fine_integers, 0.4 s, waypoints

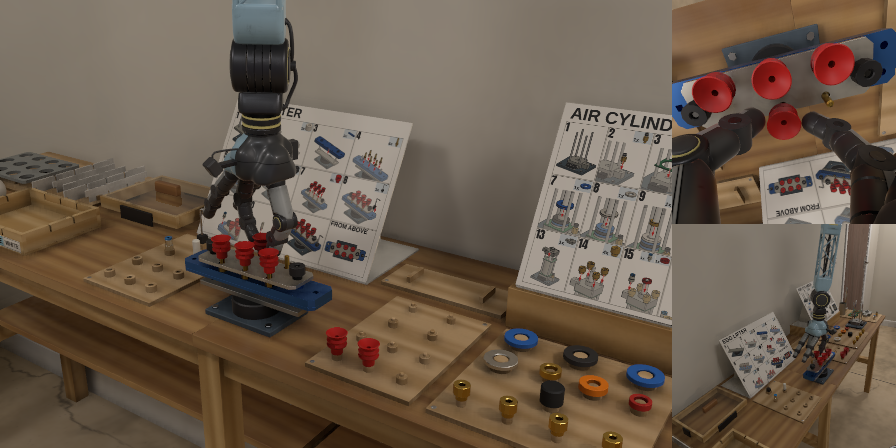R 630 -4 912, 2 5 -100, 33 94 5, 35, tips 0 -31 176, 30 120 160, 0 28 178, -30 121 160. Base. Camera -279 -722 1381, 79 50 -36, 53 -85 -1
62976,-417,91196,5243,30890,774,3508,0,-3058,17583,3034,12042,16030,0,2780,17786,-3034,12089,16027,0,0,0

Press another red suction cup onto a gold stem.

62896,-395,91724,5244,30890,772,3547,0,-3054,17601,3034,12459,15761,0,2850,17765,-3034,12390,15806,-4,0,2
